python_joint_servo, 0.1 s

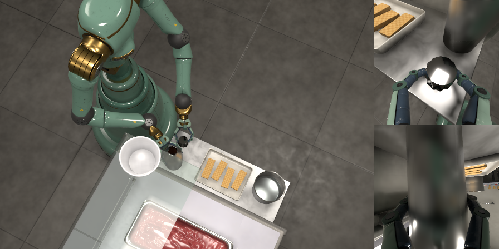R joints -5 25 -25 100 -46 -53 -8, 383 -241 86, 81 -40 -44, 44 90 0, 66, tips 0 -38 97, 0 39 97. L joints 43 3 -91 55 -145 11 -77, 385 -142 23, 37 -68 -63, -88 -48 0, 37, tips 0 30 96, 0 -18 96. Torso joints 413. Camera 622 -615 1827, -14 28 -95, 90 45 0
right.servo_j([-0.095, 0.437, -0.428, 1.739, -0.800, -0.917, -0.148])
right.gripper.move(0.066)
right.move_thumb(0.000, -0.038, 0.097)
right.move_index(0.000, 0.039, 0.097)
left.servo_j([0.757, 0.053, -1.590, 0.958, -2.523, 0.185, -1.349])
left.gripper.move(0.037)
left.move_thumb(0.000, 0.030, 0.096)
left.move_index(0.000, -0.018, 0.096)
torso.move(0.413)

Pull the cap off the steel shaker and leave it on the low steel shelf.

right.gripper.move(0.051)
right.move_thumb(0.000, -0.005, 0.091)
right.move_index(0.000, -0.009, 0.084)
left.servo_j([0.756, 0.046, -1.595, 0.945, -2.519, 0.178, -1.351])
left.gripper.move(0.022)
left.move_thumb(0.000, -0.002, 0.085)
left.move_index(0.000, 0.021, 0.068)
